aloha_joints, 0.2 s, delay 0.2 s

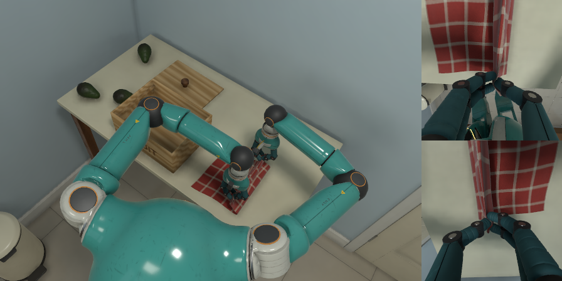R joints 86 65 -56 106 88 -96 -6, 488 -210 96, -1 0 -100, 41 91 0, 0, tips 0 -10 143, 12 0 146, -12 3 144. L joints 117 16 -79 102 -87 85 -4, 310 -132 95, 0 0 -100, -41 -91 0, 0, tips 0 12 144, 12 0 145, -12 -1 145. Torso joints 423. Base. Camera -208 -106 1135, 57 7 -82, 21 -98 6
[2.043, 0.282, -1.372, 1.783, -1.513, 1.476, -0.066, 0.00, 0.000, 0.012, 0.144, 0.012, 0.000, 0.145, -0.012, -0.001, 0.145, 1.507, 1.140, -0.970, 1.855, 1.530, -1.672, -0.109, 0.00, 0.000, -0.010, 0.143, 0.012, 0.000, 0.146, -0.012, 0.003, 0.144, 0.423, 0.000, 0.000, 0.000]

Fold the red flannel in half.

[1.959, 0.375, -1.437, 1.865, -1.590, 1.427, -0.091, 0.00, 0.000, -0.005, 0.136, 0.012, 0.014, 0.138, -0.012, 0.012, 0.138, 1.497, 1.008, -1.023, 1.766, 1.439, -1.633, -0.088, 0.00, 0.000, 0.005, 0.136, 0.012, -0.014, 0.138, -0.012, -0.005, 0.139, 0.423, 0.000, 0.000, 0.000]
